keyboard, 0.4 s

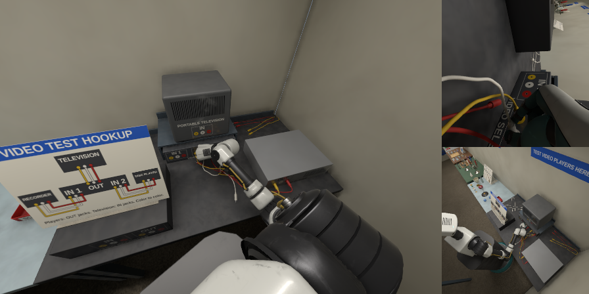R -91 622 526, -19 73 65, -96 0 -27, 0, tips 15 36 124, 16 58 125, 6 45 63, -10 43 56, -22 42 51. Base. Head -38 45. Camera 668, 1 73 69, 100 -1 0

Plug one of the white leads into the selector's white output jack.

> a1 f1 w3 thumb 1 5 -3 index 0 -4 -2
